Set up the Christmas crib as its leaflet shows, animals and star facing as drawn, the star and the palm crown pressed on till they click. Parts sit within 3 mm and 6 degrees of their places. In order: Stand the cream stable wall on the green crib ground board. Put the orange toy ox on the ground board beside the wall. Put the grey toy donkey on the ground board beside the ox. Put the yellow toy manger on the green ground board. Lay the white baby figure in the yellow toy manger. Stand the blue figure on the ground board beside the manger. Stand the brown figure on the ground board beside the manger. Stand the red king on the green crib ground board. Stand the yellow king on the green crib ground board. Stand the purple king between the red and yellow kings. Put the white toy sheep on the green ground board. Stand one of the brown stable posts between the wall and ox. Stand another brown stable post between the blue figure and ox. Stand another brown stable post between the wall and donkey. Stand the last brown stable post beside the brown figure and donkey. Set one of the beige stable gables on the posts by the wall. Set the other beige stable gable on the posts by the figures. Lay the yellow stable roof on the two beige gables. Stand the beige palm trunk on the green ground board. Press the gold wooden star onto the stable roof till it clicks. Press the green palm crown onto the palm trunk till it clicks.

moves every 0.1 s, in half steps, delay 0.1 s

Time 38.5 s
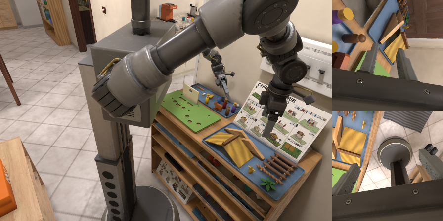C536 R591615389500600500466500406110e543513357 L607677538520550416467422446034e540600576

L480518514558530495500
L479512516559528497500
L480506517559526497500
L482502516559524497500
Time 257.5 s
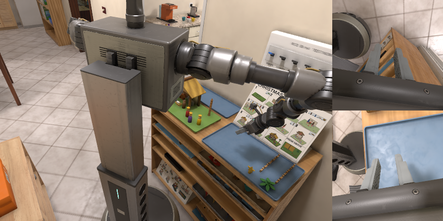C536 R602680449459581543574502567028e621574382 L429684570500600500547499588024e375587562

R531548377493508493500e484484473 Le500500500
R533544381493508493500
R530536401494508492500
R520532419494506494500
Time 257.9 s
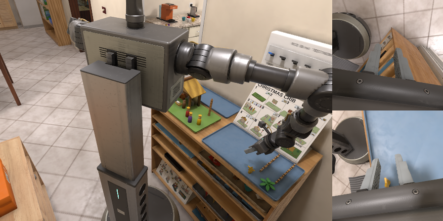C536 R609689425466585541578501563028e618570376 L429684570500600500547499588024e375587562

R514522446496504496500
R508514466
R504506484
hold
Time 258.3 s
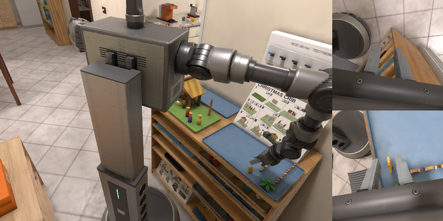C536 R612693415469586540579500561028e618570376 L429684571500600500547499588024e375587562

hold
R500500500
hold
R500508500
R497526500
R496544501
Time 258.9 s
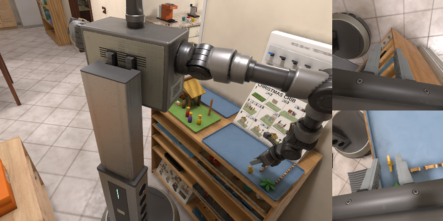C536 R612694415469586540579500561028e618571376 L429684571500600500547499588024e375587562

R497560500
R500558500
R500544500
R499524499
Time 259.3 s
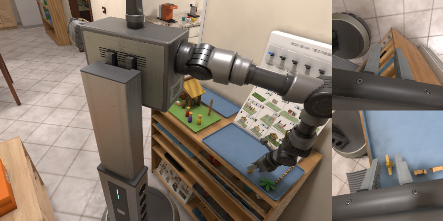C536 R611704415469586540579500561028e621580382 L429684571500600500547499588024e375587562

hold
hold
hold
R501500501500500500471
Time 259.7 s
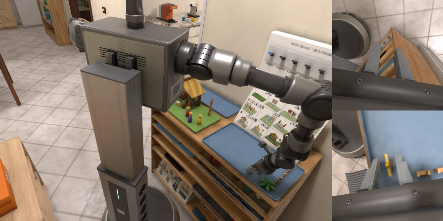C536 R611707415469586540579500561028e621583383 L429684571500600500547499588024e375587562

hold
hold
hold
hold
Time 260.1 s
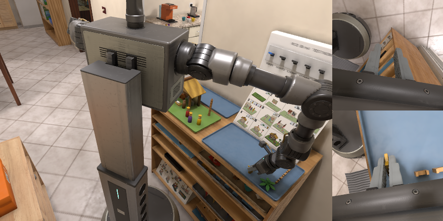C536 R612707415469586540580500561005e621583383 L429684571500600500547499588024e375587562

R497502500
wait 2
R497486503
R494468511
R478454543
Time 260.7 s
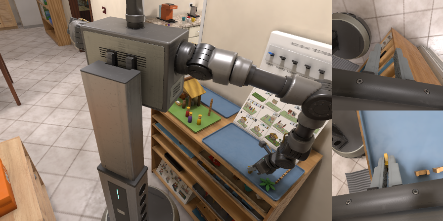C536 R611706415469586540579500561005e621582383 L429684571500600500547499588024e375587562

R458448577
R442446602
R435442615
R437446615
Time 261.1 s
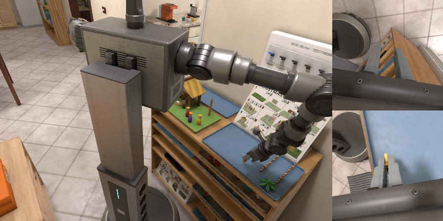C536 R604697428470586540580500561005e620576380 L429684570500600500547499588024e375587562

R443452612
R446456609
R446456609
R444456611
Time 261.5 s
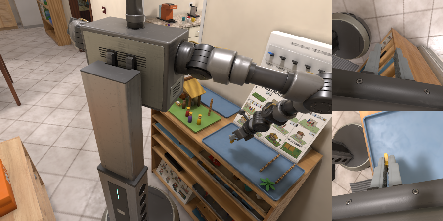C536 R591686451470586540579500561005e622578384 L429684570500600500547499588024e375587562

R442456617
R439456619e528538597
R439456617e525536611
R437454618e521532627
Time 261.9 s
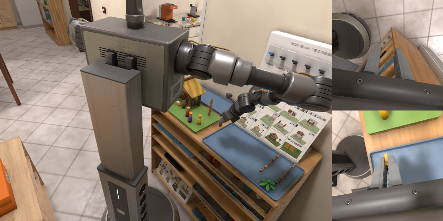C536 R579678473469586540580500561005e626586398 L429684570500600500547499588024e376587562

R435454615
R436454617
R435452618
R436452617
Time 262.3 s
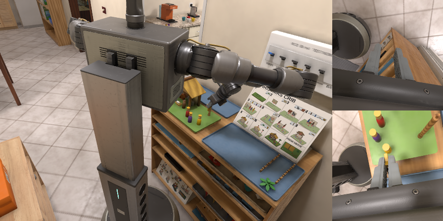C536 R565668496469586540579500561005e628591425 L429684571500600500547499588024e375587562

R436450617e472484654
R435452615e465474647
R436454614e455472638
R437458612e447474625
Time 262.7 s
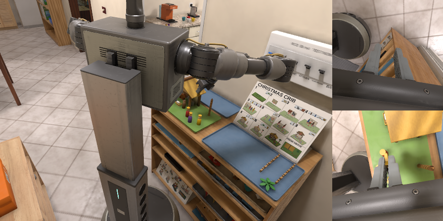C536 R552658520469586540579500561005e622589456 L429684571500600500547499588024e376587562

R436458614e440472618
R440458609e436472605
R446460604e436474591
R458472585e447480568
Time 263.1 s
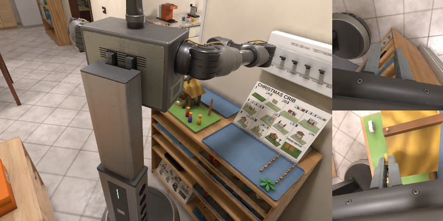C536 R538650542469586540579500561005e609583479 L429684571500600500547499588024e375587562

R471492558e461492546
R485508530
R496518510
R501516499
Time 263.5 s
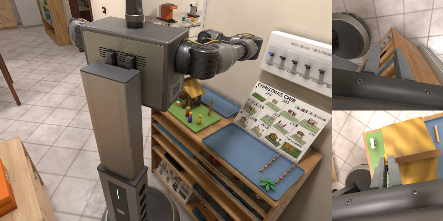C536 R531647555469587540579500561005e600581490 L429684571501600500547499588024e375587562

hold
hold
hold
R497506500
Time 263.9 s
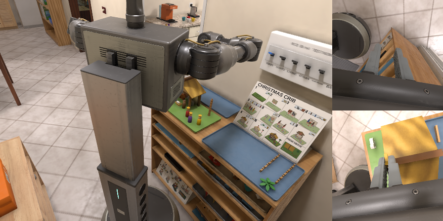C536 R531649555469586540579500561005e600583490 L429684571500600500547499588024e375587562

R496512499
R497514500
R500512500
R500512500500502500500
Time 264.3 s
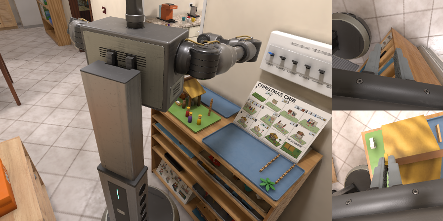C536 R531651555469586540579500561005e600584490 L429684571500600500547499588024e375587562

R500514500
R499512501
R500508500
hold
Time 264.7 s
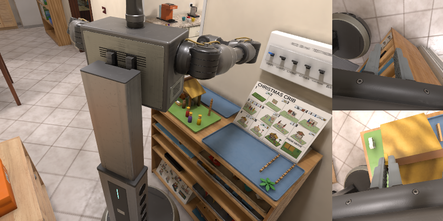C536 R531653555470586541580500560005e600586490 L429684571500600500547499588024e375587562

R500508500
R500508500
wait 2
R500506500
R500504500
R500502500
R500500500
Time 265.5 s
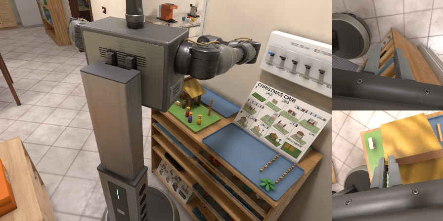C536 R531653555470586541580500560005e600586490 L429684570500600500547499588024e376587562

R500498500
R500496500
hold
hold
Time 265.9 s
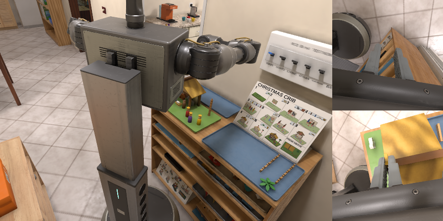C536 R531653555470586540580500560005e600586490 L429684571500600500547499588024e375587562

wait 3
R499500499
R499502499
R499504499500500500515
R499502499500500500508
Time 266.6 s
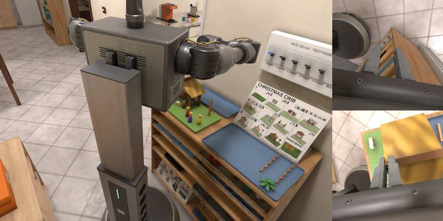C536 R530653555470586540580500560005e599586490 L429684571500600500547499588024e375587562

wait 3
R500500500
hold
hold
R501482499500500500523
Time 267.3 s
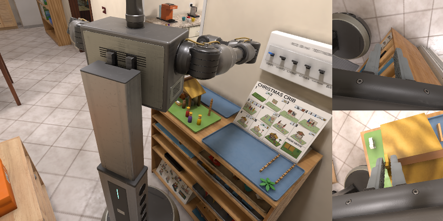C536 R530654555470586540580500560013e599586490 L429684571500600500547499588024e375587562

R500460497
R501426499
R504406493500498500500e510428498
R517404466499494499500e525428480
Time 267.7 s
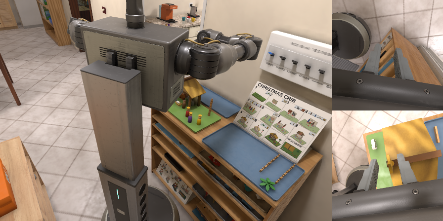C536 R530643555469586540580500560036e600581490 L429684571500600500547499588024e375587562

R533428432497490494500e538444459
R550474406497488494500e556478434
R564522392496486493500e563506419
R570546386496486493500e560522408
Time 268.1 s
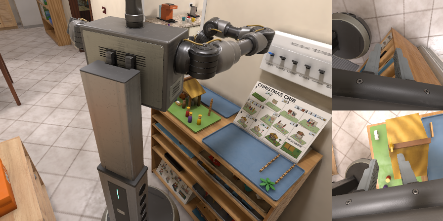C536 R538632541470588537576498565036e607570483 L428684571501600500547500588024e376587562

R567548386494484492500e557524405
R563548388496484493500e550522401
R561552386496484493500
R563552388496486493500
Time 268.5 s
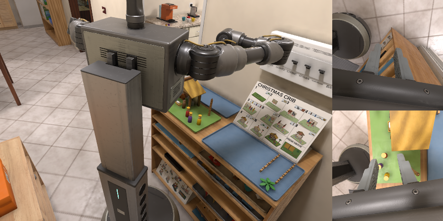C536 R552642519471590532568496573036e620574464 L429684571500600500547499588024e375587562

R565552388494486492500
R568550388494484492500
R568546390494484494500
R568546390494484494500
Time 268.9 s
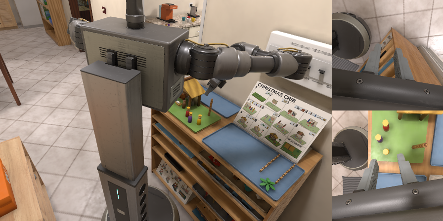C536 R566652497473592527560495580036e628579441 L429684571500600500547499588024e375587562

R564548392496486493500
R561550392496486493500
R560550391496486493500
R557548391496484493500
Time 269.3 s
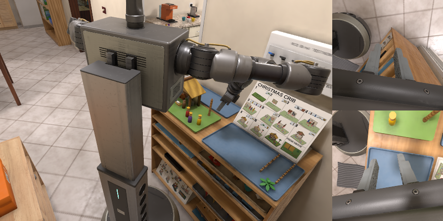C536 R580662476474594521551495586036e629581414 L429684571500600500547499588024e375587562

R556548392497484494500
R560548388496484496500
R561546386494486494500
R558542389496486493500
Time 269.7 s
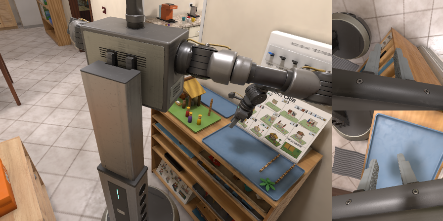C536 R592672454476596516541495591036e625578392 L429684571500600500547499588024e375587562

R557544391496484493500
R560546391496484496500
R564548389496484496500e476484456 Le500498500
R571548385494484494500
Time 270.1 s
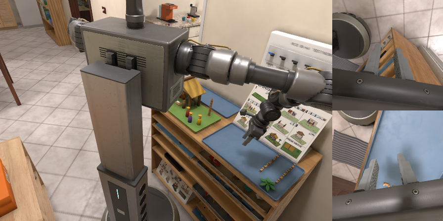C536 R605681432478597511531497595036e620573379 L429684570500600500547499588024e375587562

R571548388496484493500
R565550390494486494500
R561548398496486496500
R553542412496486496500
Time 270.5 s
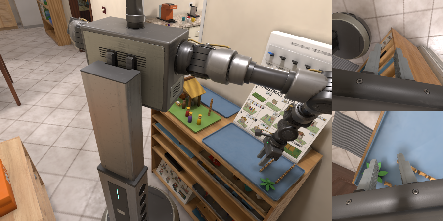C536 R619691410480598505521499598036e617571374 L429684570500600500547499588024e376587562

R543534430497490494500
R529524453499494496500
R518514470499496499500
R506506486499498499500
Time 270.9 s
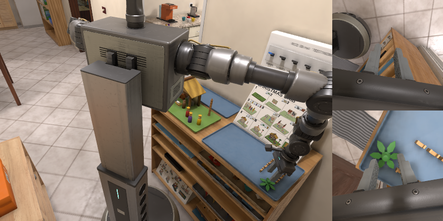C536 R627697397482598503514500599036e618573376 L429684570500600500547499588024e376587562

hold
hold
hold
R499510501
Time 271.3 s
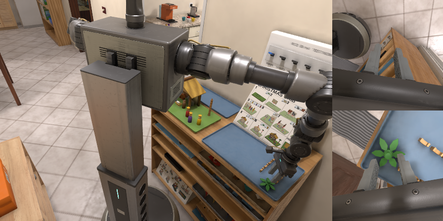C536 R628698396483598502514500599036e618573376 L429684571500600500547499588024e376587562

R499522501
R499534501
R500536500
R500532500
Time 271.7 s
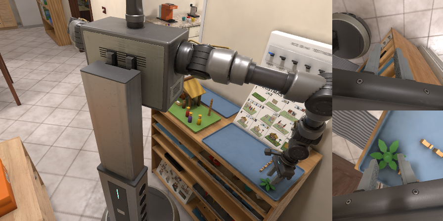C536 R628703396483598502514500599036e619575379 L429684570500600500547499588024e376587562

R499522499
hold
hold
R500500500
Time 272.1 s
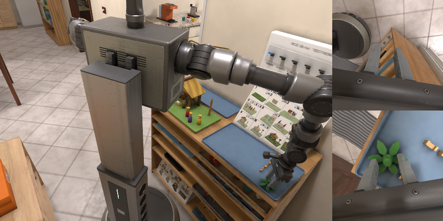C536 R628707396482598502514500599036e621579382 L429684571500600500547499588024e376587562

R500500500500500500464
hold
hold
hold
hold
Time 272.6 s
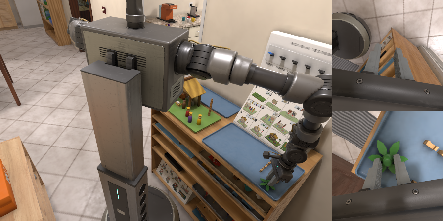C536 R628707396482598502514500599016e621579382 L429684571500600500547499588024e376587562

hold
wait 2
R500484503
R496466510500502500500
R485452541500510500500
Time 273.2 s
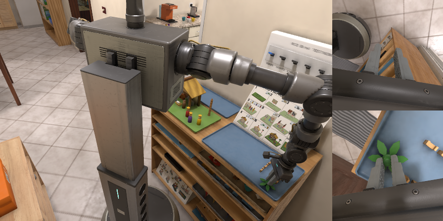C536 R628706396483598502514500599014e621578381 L429684571500600500547499588024e376587562

R471450575500518500500
R459454605500524500500
R456460616499528499500
R457466629500530500500
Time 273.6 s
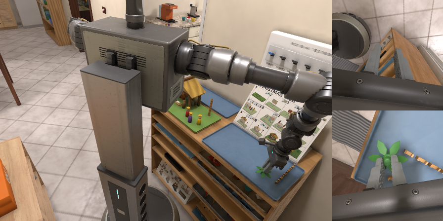C536 R622696409484599504525500597014e619574378 L429684570500600500547499588024e376587562

R460466632500530500500
R457464635500528500500
R453460633500528500500
R455460629500530500500
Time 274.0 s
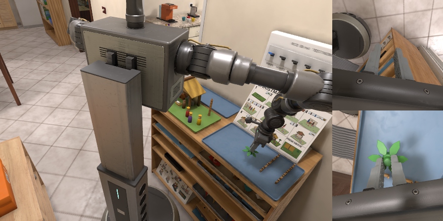C536 R613689435485599507544500590014e622577385 L429684570500600500547499588024e376587562

R457460626500530500500e529518590
R462462625499530501500e528514603
R463460626500530500500
R457464623499530501500
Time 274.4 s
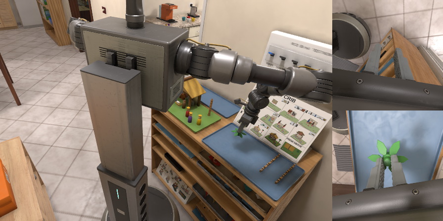C536 R604681460487599510561500579014e627581403 L429684570500600500547499588024e376587562

R452462629500528500500
R452462629500528500500
R454462626501530501500
R459460625501530501500
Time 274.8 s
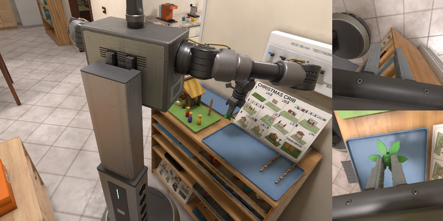C536 R594673486489599512576500565014e629584428 L429684571500600500547499588024e376587562

R459462622501530501500e479484625
R459466619501528501500e471484620
R460474609501524501500
R467486588501520499500
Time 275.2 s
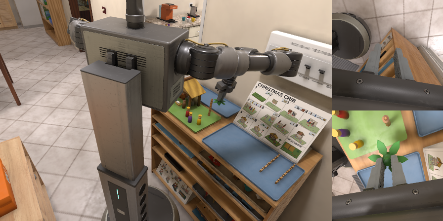C536 R585666510491599514588501548014e624582452 L429684571500600500547499588024e376587562

R477498561501514499500
R488512533500508500500
R497520511
R500516500
